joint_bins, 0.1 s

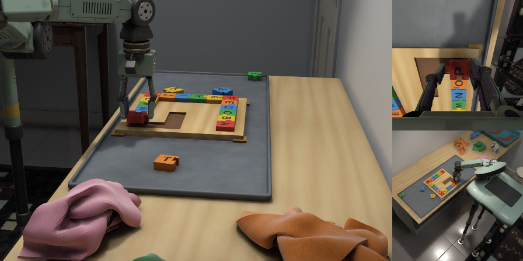R joints 88 110 -79 138 -69 82 140, 527 -78 60, 0 0 -100, -100 -1 0, 51. Torso joints 555. Base. Camera 826 -1457 517, -11 93 -34, 99 12 1

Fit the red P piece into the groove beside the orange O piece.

128 128 126 129 126 127 128 90 128 128 128 128
